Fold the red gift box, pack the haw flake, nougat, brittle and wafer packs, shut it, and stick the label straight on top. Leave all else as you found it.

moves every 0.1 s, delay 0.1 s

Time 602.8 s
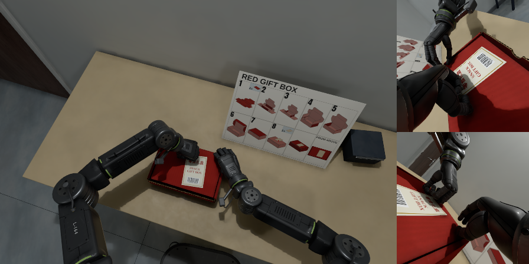C567 R519734320475579556467439572011t512529603i518553605m503553605r490554602l477555592e602703241 L493739322493600502401493515000t514479588i516472566m505463562r492466556l482468550e418689281

hold
L505508500
Rt505470503
L505509499
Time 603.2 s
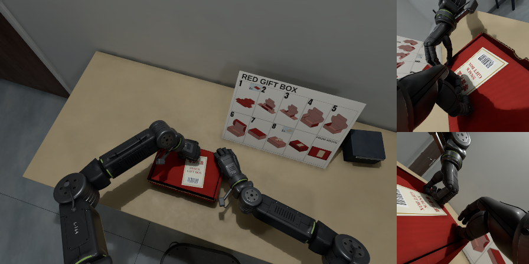C567 R519733320475579556467439572011t512529603i518553605m503553605r490554602l477555592e602703241 L494739322494600502401493515000t515480589i516472566m505463562r492466556l482468550e418689281

Rt505470502 L505509499
L506509499
Rt505469502
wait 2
Rt506470502 L503503500499500496500
L504504499498500493500
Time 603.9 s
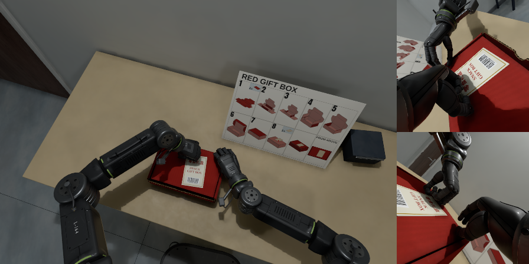C567 R519733321475579556467439572011t511529603i518553605m503553605r490554602l477555592e602703241 L494739322494600502401494515000t515481589i516472566m505463562r492466556l482468550e418689281

L504504499497500490500
L503503499497500488500
Rt505471503 L503501499497501488500
Rt506471503 L503500500498500489500
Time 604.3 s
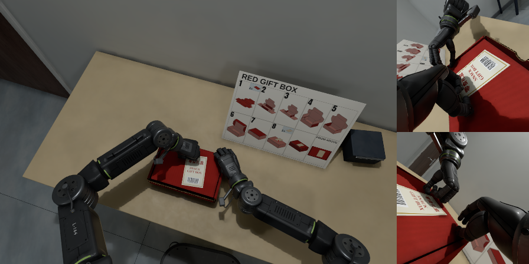C567 R519734321475579556467439572011t512529602i518553605m503553605r490554602l477555592e602703241 L495738322505600499401505515000t514481590i516472566m505463562r492466556l482468550e416691279

L503498500498500490500
Rt506472503 L503496500498500491500
L504494499498500492500
Rt505473503 L504494499499500493500
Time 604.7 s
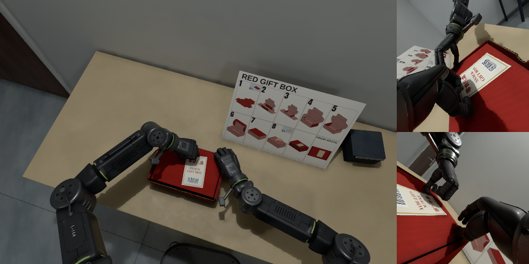C567 R520734321475579556467439572011t513529602i518553605m503553605r490554602l477555592e602703241 L495737322516599498402516515001t515482592i516472566m505463562r492466556l482468550e414693277

L504495499
hold
Rt505474504
hold
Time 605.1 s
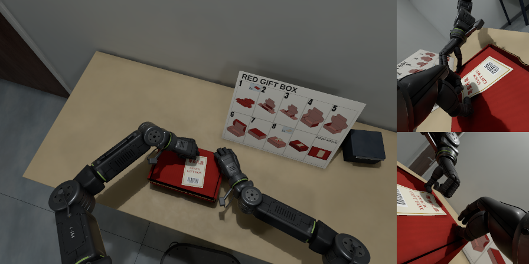C567 R520734321475579556467439572011t513529602i518553605m503553605r490554602l477555592e602703241 L496735322520598497403520515002t514482592i516472566m505463562r492466556l482468550e414693277

Rt505475504
hold
Rt504473503 Lt500491498i500483522
Lt500493497i499475524
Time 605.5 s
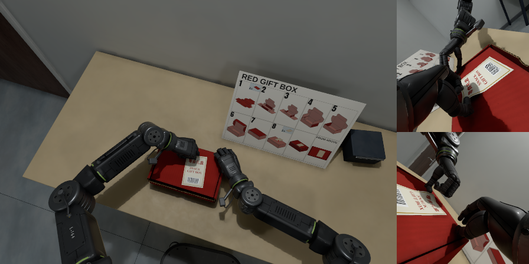C567 R520734320475579556467439572010t513530603i518553605m503553605r490554602l477555592e602703241 L496735322520598497403520515002t514482592i516472566m505463562r492466556l482468550e414693277

Rt504472502 Lt500492497
Li497483507
Rt505471502 Lt500494497i498492503
hold
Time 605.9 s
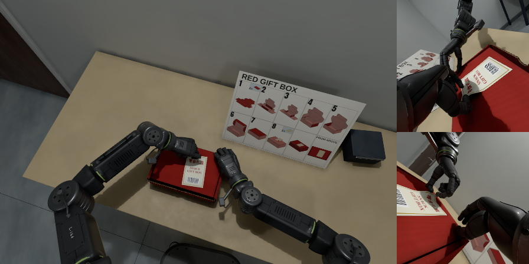C567 R519734321475579556467439572011t512530603i518553605m503553605r490554602l477555592e602703241 L495734322520598497403520515009t514476590i515446590m505463562r492466556l482468550e414693277

Rt505471503 Lt500497498
R500510501t505470503 Lt501499500
Lt501500502
Rt504470502 Lt500502503
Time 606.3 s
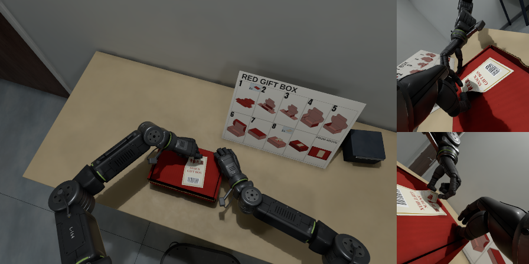C567 R520734321474579556467439572010t512530603i518553605m503553605r490554602l477555592e602703241 L496735322520598497403521515007t515473588i514444592m505463562r492466556l482468550e414693277

Rt503469502 Lt500503502
Lt500503502
Rt502468502
hold
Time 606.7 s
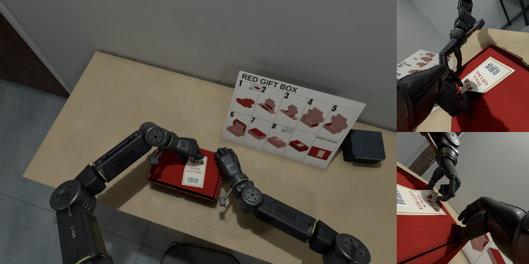C567 R520734321474579556467439572011t513530603i518553605m503553605r490554602l477555592e602703241 L496735322520598497403521515010t515476590i514444592m505463562r492466556l482468550e414693277

hold
Lt500495500i501505500
Rt502468502 L500501500
L500502500i501505500
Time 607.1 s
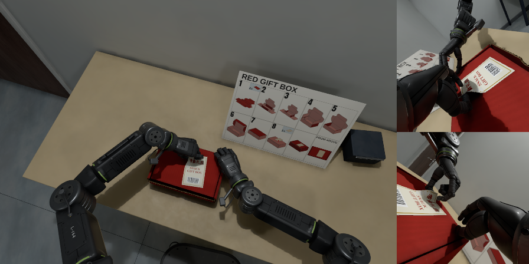C567 R520734321474579556467439572011t513529603i518553605m503553605r490554602l477555592e602703241 L496735322520598497403521515008t515475591i515446592m505463562r492466556l482468550e414693277

Rt502467502 Li500505500
Rt502467501 L500502500i500505500
Rt501467501 Lt500499500i501505500
Rt501467501 Lt500498500i501505500
